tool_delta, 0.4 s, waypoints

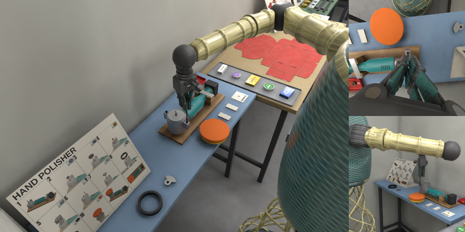R 15 734 804, 0 100 0, -85 0 -52, 4. Base. Camera 929, -3 71 71, 100 4 0

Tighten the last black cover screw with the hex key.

R499499501500500507496
